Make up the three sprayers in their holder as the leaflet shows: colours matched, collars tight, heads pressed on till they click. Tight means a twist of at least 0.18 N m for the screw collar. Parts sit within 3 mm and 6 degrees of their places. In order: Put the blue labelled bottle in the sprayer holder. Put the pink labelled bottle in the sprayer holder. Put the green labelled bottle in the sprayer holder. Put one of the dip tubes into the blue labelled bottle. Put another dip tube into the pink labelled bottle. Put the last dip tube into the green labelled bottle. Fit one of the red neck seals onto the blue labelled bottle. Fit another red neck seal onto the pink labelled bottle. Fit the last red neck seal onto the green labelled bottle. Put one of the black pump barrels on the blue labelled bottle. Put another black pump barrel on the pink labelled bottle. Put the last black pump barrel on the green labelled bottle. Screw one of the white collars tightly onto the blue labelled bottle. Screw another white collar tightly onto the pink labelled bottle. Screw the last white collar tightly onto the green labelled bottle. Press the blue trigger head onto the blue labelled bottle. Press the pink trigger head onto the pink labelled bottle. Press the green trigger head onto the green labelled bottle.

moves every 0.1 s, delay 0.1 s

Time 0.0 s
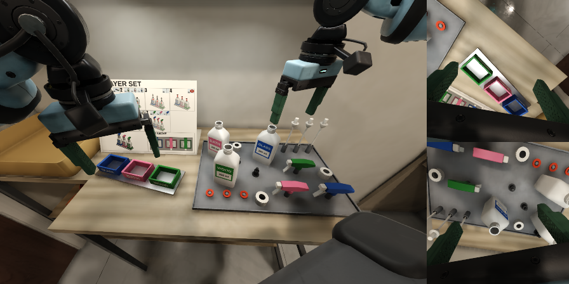C540 R550550332500600500407500463110e610495284 L453557300500600500407500463110e396530257

hold
L500499500
R500501500 L500497500
Re500496501 L500495500e501500501
Re501494501 L500493500e502498501
Re501493501 L500491500e502495500
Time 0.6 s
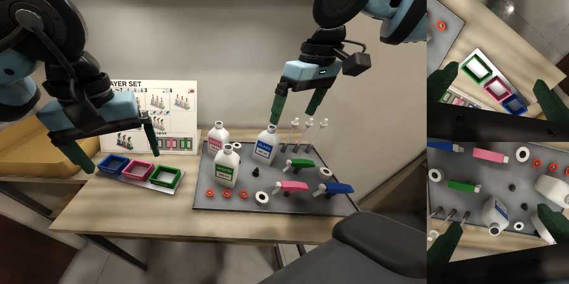C540 R550551332500600500407500463110e610495285 L453557300500600500407500463110e396531258

Re500492502 L500488500e502492500
R500501500e500489502 L500486500e502489500
Re500488502 L500485500e502487499
Re500487502 L500483500e502485499
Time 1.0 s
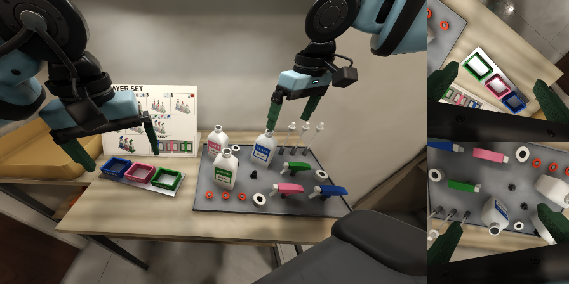C540 R549557334500600500407500463110e610496287 L453557302500600500407500463110e397532259

Re500486503 L500481500e502483498
Re499484503 L500480500501500500500e502481498
R500501500e498483503 L500479500e502480497
Re498483503 L500479499e503480497
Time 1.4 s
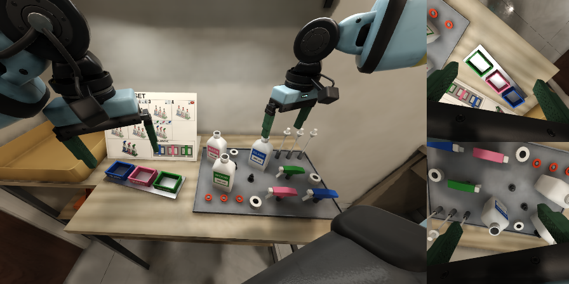C540 R548565336500600500407500463110e609499290 L452557304500600501407500463110e396533260

Re498483503 L500478500e504478497
Re497483503 L500477500e504477496
R500501500e496483503 L501477499e504477496
Re496483503 L500478499e504478495
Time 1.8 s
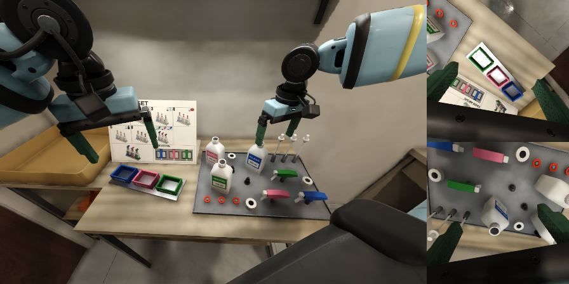C540 R547575340500600500407500463110e606501295 L450557308500600501407500463110e396534262

Re496482503 L500479500e505478494
Re494481503 L500480500e505477493
R500500500e493481502 L500482500e505476492
Re493483502 L500484500e505478491
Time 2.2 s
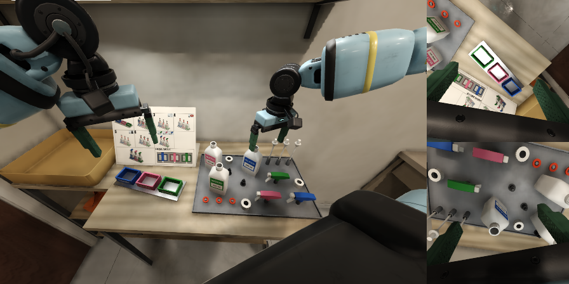C540 R544588346500600500407500463110e601504303 L448559314500600501407500463110e396533265

Re493484501 L500486500e506480491
R500499500e493487500 L500488500e506483491
Re495491500 L499491501e505487493
R500499500e496494499 L500492501e505490495
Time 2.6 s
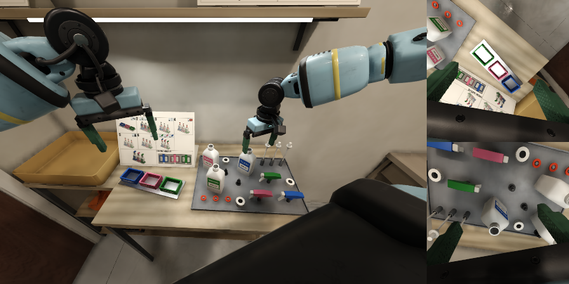C540 R541596353500600500407500463110e596508310 L445562321500600501407500463110e395536269

Re498495499 L500494500e504493497
R500497500 L500496500500500500500e503495498
L500499501
L500500501
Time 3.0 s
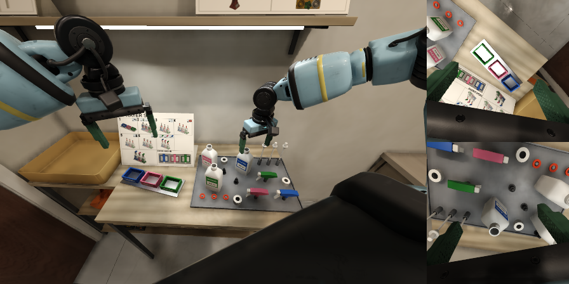C540 R540600357500600500407500463110e592509314 L443563325500600500407500463110e396536272

L500500500
L500498499500500500500
R500499500
hold
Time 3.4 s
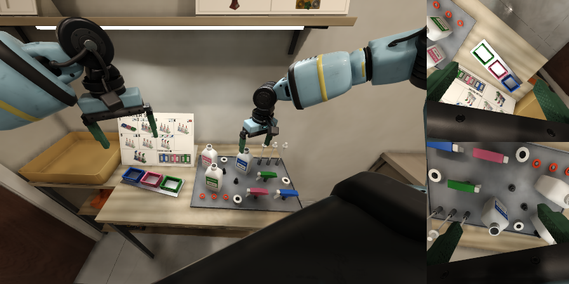C540 R540600357500600500407500463110e593509314 L443564325500600500407500463110e396537271

B501502502
B505507507
B510513514
B515520520
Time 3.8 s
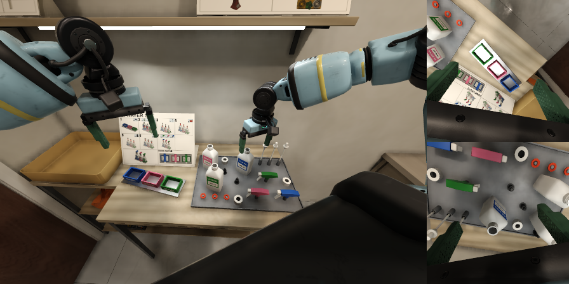C540 R539600357500600500407500463110e592509314 L443563325500600500407500463110e394536272

B518526525
B521530530
B523532533
B524534534
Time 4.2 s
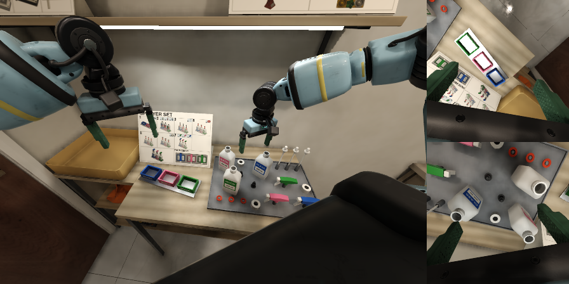C540 R540600357500600500407500463110e589509316 L443563325500600500407500463110e393536271

B524535534
B523533534
B521530531
B518526527
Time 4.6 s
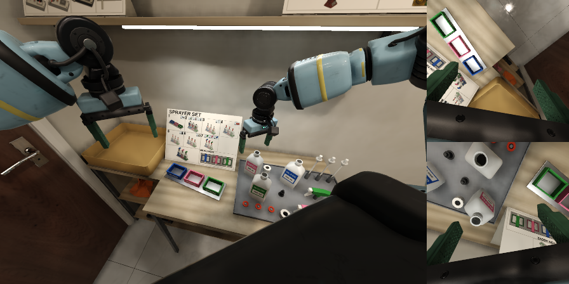C540 R540600357500600500407500463110e590509315 L443563325500600500407500463110e394536271

B515521521
B511515515
B506509509
hold
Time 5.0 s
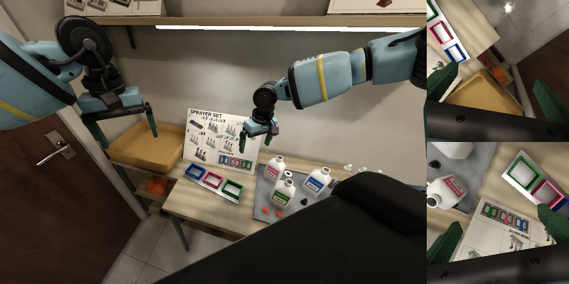C540 R540599357500600500407500463110e593509314 L444563325501600500407501463110e396536271

hold
hold
hold
hold
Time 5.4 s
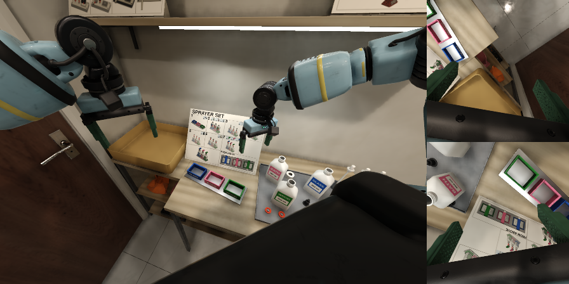C540 R539599357500600500407500463110e592509314 L443563325500600500407500463110e395536272

hold
hold
hold
hold
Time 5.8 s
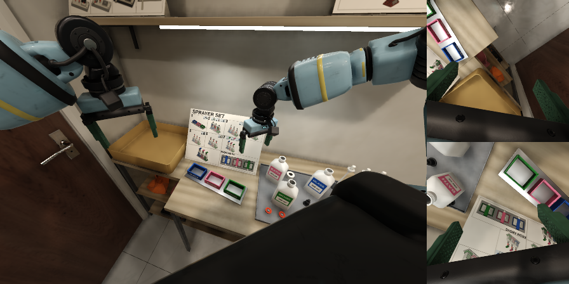C540 R540599357500600500407500463110e593509314 L443563325500600500407500463110e396536271

R501499501
R504498502501501499500
R508496503501502499500 L500500500
R512494504502502499500
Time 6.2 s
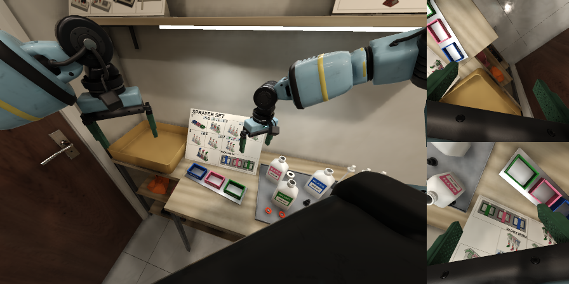C540 R541599357501600500407501463110e593509313 L443563325500600500407500463110e396536271

R516492506502503499500e506495493
R519490507502504498500e507493491
R522488508503504497500e508493490
R525487507504505497500e509492488
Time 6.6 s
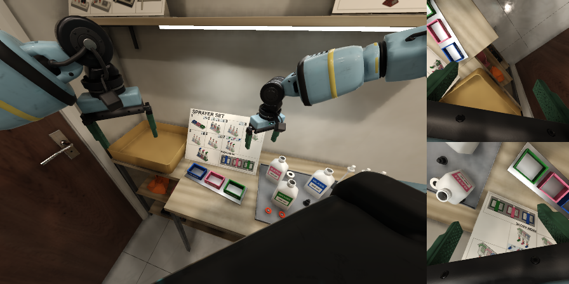C540 R547596360503600503405504468110e596507310 L443563325500600500407500463110e395536271

R529486507504506497500e512493486
R532485506504507498500e515494484
R535484506504507498500e515494483
R536483504504507497500e515494482
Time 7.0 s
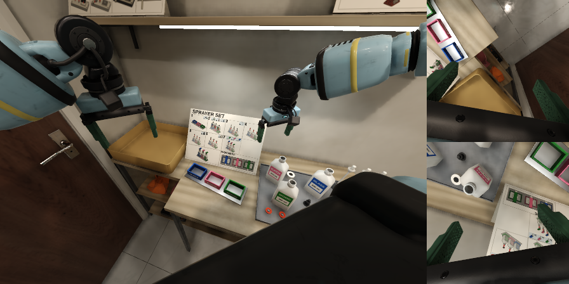C540 R560589363507599509403509477110e602504304 L443563325500600500407500463110e396536271

R539485502503508497500e516497482
R540484501503509498500e517497480
R541486499503509498500e517499480
R542486497504510498500e518500477
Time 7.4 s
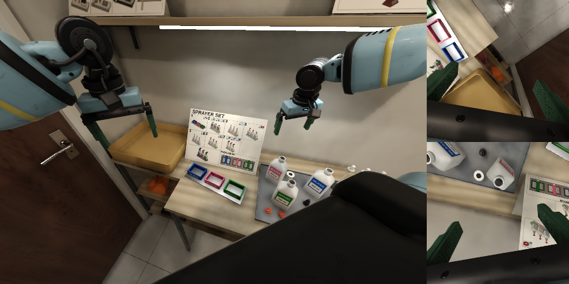C540 R579582364512598513401513491110e611502293 L443563325500600500407500463110e395536271

R542490494503510499500e519503477
R540491492502510500500e519505477
R540493490502510500500e518506478
R539498488501509500500e518509479
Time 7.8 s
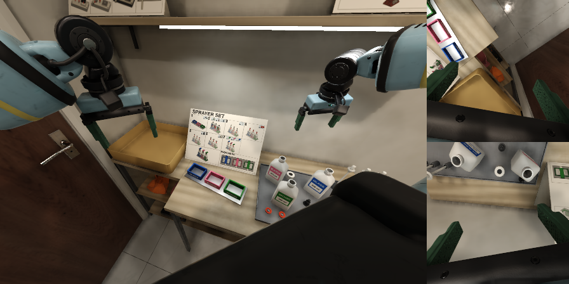C540 R595577362514598516401514504110e618504285 L443563325500600500407500463110e395536271

R536500487500509501500e518512480
R533502486500509501500e517513481
R530506486500508502500e516515482
R526508486499507502500e515517484
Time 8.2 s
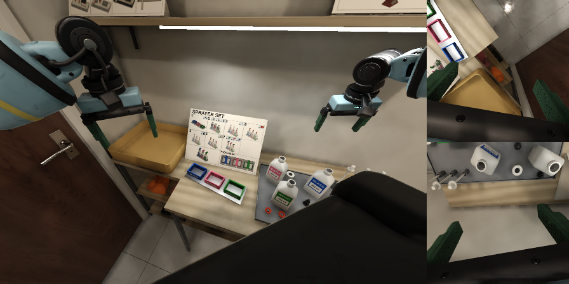C540 R611577356515598515402512518110e626509276 L443563325500600500407500463110e395536271

R522512486498506502500e514519486
R519513487499506503500e513520487
R516515488498505503500e512521489
R512516489498504503500e510522492
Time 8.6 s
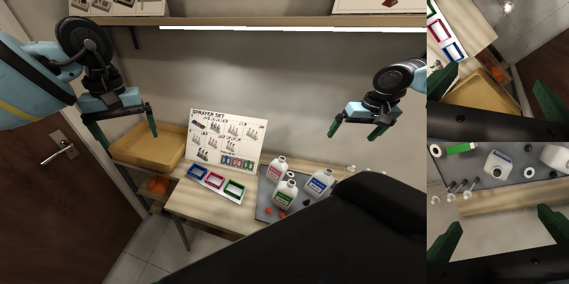C540 R622583350511599512405507529110e634519268 L443563325500600500407500463110e395536271

R509516491498504503500e509521493
R506516492498503503500e508521496
R504515493498502503500e507521497
R501517495497502503500e505520500
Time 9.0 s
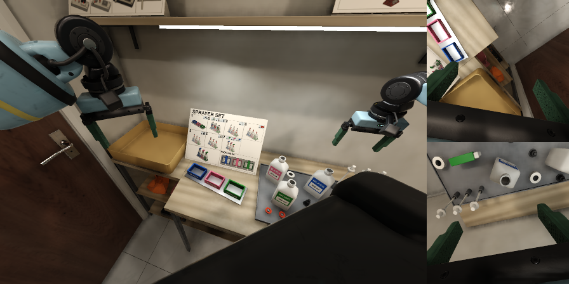C540 R625589346507599509406504533110e637526266 L443563325500600500407500463110e395536271

R499516497497501502500e504519502
R498513498498500502500e504519500
R496512498498500502500e503517501
R495512498498500502500e501514505
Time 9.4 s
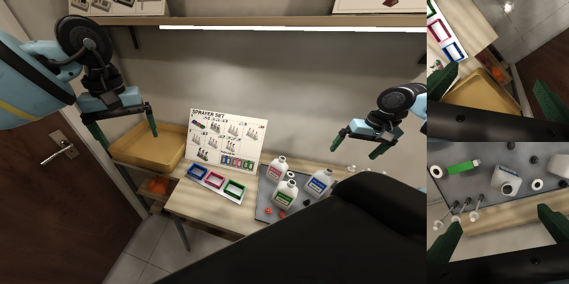C540 R625596344503600505406501534110e639535266 L443563325500600500407500463110e395536271

R495510500498499501500e501512504
R495509501e500510505
R495508501499499501500e500510504
R495507501499499501500e500510504
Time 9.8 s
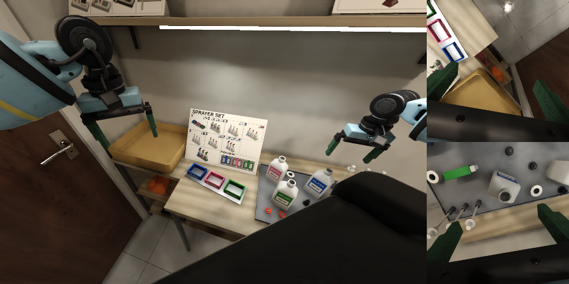C540 R623600344501600502406501534110e639540268 L443563325500600500407500463110e395536271

R496504502499499501500e500508504
R496505501e500507503
R496504501499499500500e499504505
R497502502e499502504
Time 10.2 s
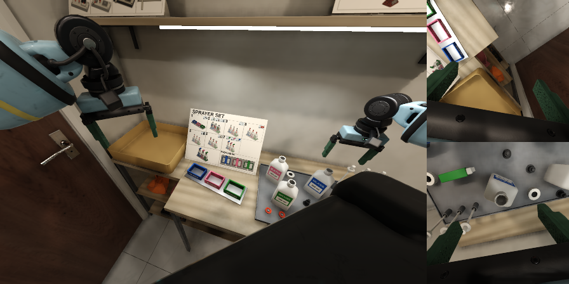C540 R621603345500600501405500532110e639544269 L443563325500600500407500463110e395536271

R498502501e500504501
R498501500
hold
R500501500
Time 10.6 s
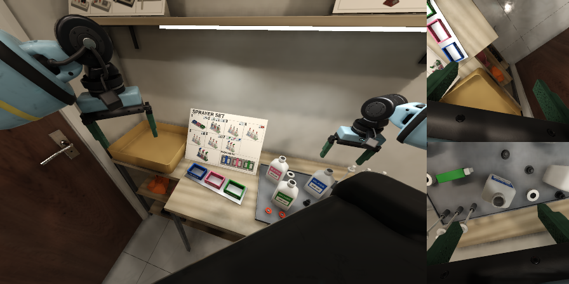C540 R620604345500600500405500532110e639546270 L443563325500600500407500463110e395536271

hold
hold
R500508501500500500460
R500517501500500500460
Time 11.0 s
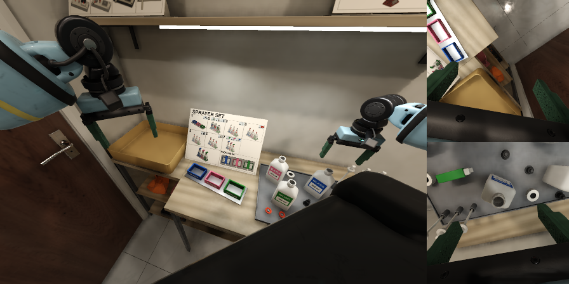C540 R620604345500600500405500532108e639546270 L443563325500600500407500463110e395536271

R500526501500500500460
R499531501500500500460
R499531500500500500472
R499527499
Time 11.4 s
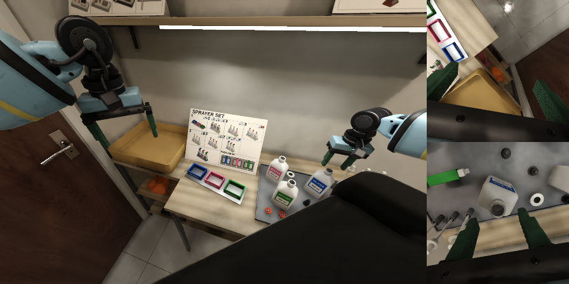C540 R620616345500600500405500531050e638546272 L443563325500600500407500463110e395536271

R500519499
R501511500
R500505501
hold
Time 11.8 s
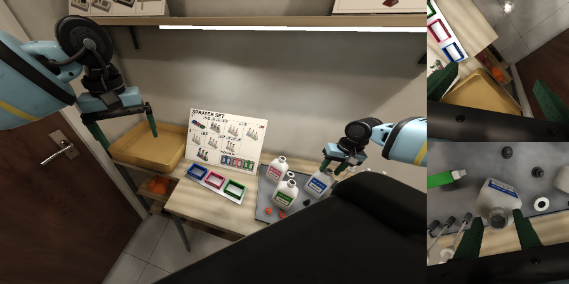C540 R620624345500600500405500532044e638547274 L443563325500600500407500463110e395536271

R500500500
R500500499500500500460
R500500500500500500460
R500500500500500500460
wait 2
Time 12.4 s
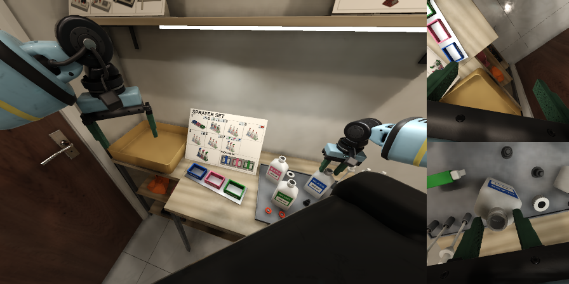C540 R620624345500600500405500532044e638547274 L443563325500600500407500463110e395536271

R500500500500500500465
hold
hold
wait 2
R500489500
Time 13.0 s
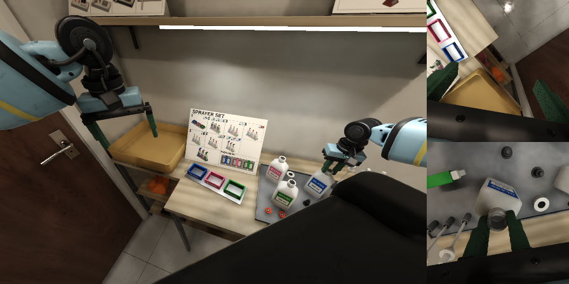C540 R620624345500600500405500532026e638547274 L443563325500600500407500463110e395536271

R499476500500499500500
R496460500
R492450500500498500500
R484444501499497500500e500503501
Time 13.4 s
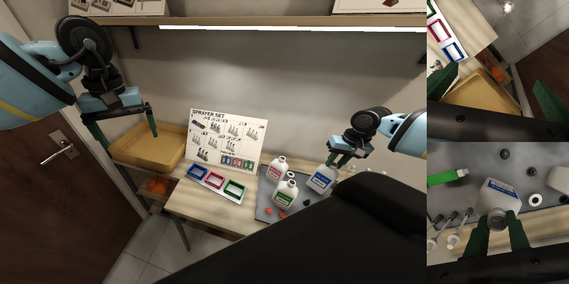C540 R618608345500600501405500530026e639545271 L443563325500600500407500463110e395536271

R474444502499496500500
R464452505500495500500
R456462506500495500500
R450471507499496500500
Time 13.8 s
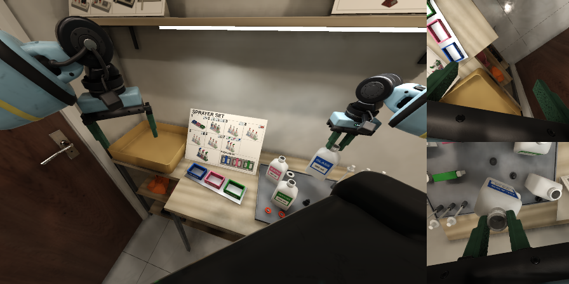C540 R606588347500600500403500524026e637546276 L443563325500600500407500463110e395536272

R446480508499496500500
R441488511500495501500
R440495512500495501500
R439500510500496500500
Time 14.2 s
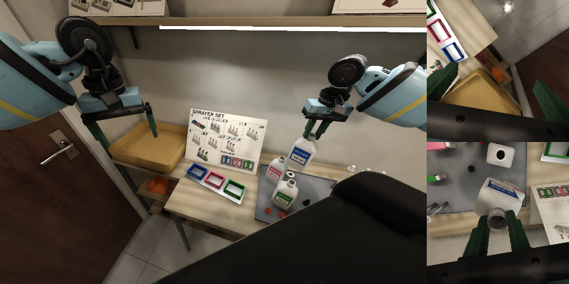C540 R581580351500600500402500517026e630548292 L443563325500600500407500463110e395536271

R439503509500496500500
R440504510500495500500e466502537
R441505511500495501500
R441507512501495501500
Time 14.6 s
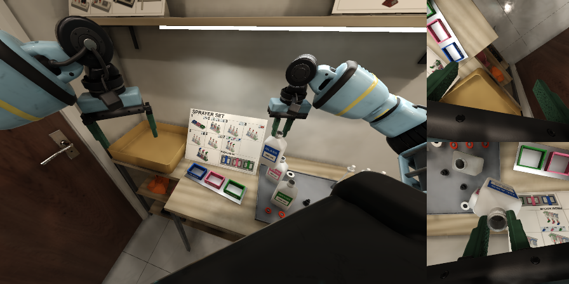C540 R551582356500600499400500510026e611550314 L443563325500600500407500463110e395536271

R442510513500496500500
R441509513500496500500e454500528
R440508512501495500500e453493524
R440508513501495501500e451494521
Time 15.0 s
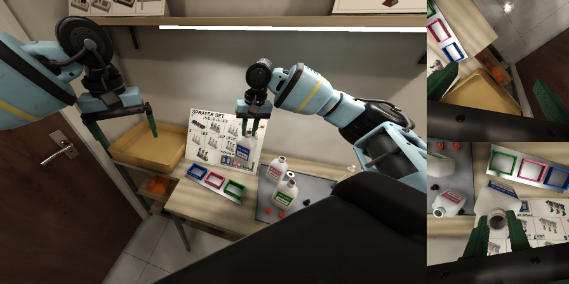C540 R528585361500600499400500504026e596551324 L443563325500600500407500463110e395536271

R441509514500496501500e448499517
R442513513500495500500e445502514
R442516512501495500500e445503509
R444522512501496501500
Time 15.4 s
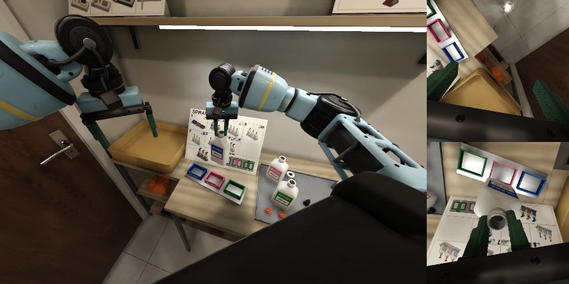C540 R502590366500600499400500496026e573550332 L443563325500600500407500463110e395536271

R448527512501496501500
R455535510501496500500
R464537508501497500500
R478533505
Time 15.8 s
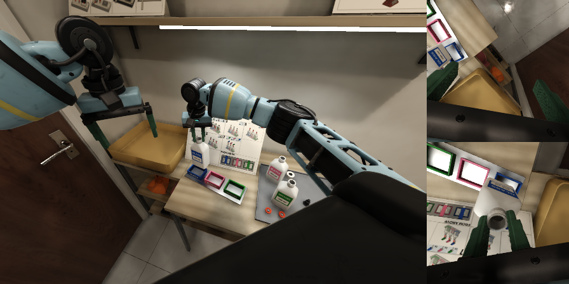C540 R481603371501600499400501491026e549554333 L443563325500600500407500463110e396536271

R492525502
R500513501
hold
hold
